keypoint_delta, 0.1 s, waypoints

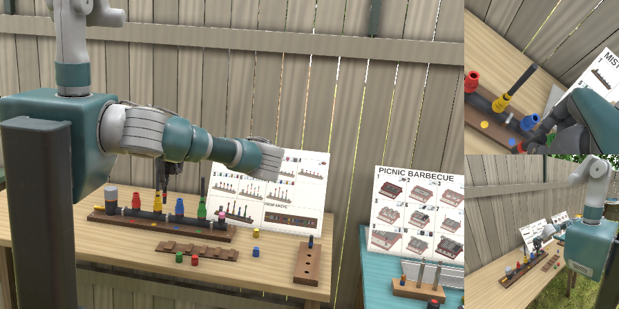R -186 544 1385, 0 100 2, 22 -2 97, 0, tips 17 36 124, 16 57 125, 7 45 63, -10 43 56, -22 42 51. Base. Camera 745, 2 30 95, 100 -5 0

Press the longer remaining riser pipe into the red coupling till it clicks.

R440490512500500496500500496t502529486i506472485m500499501r500500500l501499501 B500500500
